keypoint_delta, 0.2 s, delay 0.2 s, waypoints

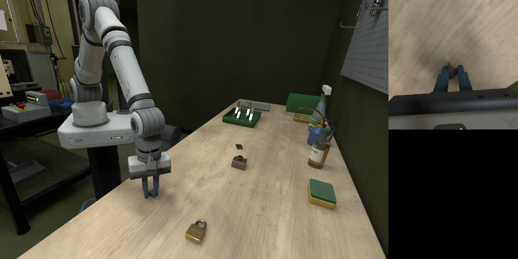R -111 397 463, 0 100 0, -93 0 -37, 17. Camera 409, 2 38 93, 100 -5 0

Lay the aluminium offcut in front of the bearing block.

R500500501495499497507499501
